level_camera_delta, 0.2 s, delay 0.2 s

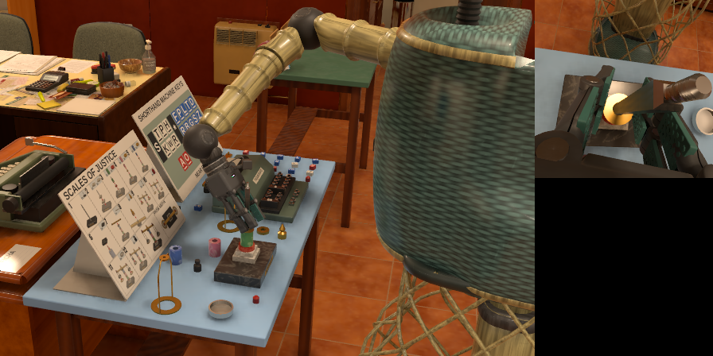R -21 855 1580, 55 80 -24, -39 -1 -92, 33. Base. Camera 997, 1 42 91, 100 -3 0

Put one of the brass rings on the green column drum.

R500500500500500500513 B500500500
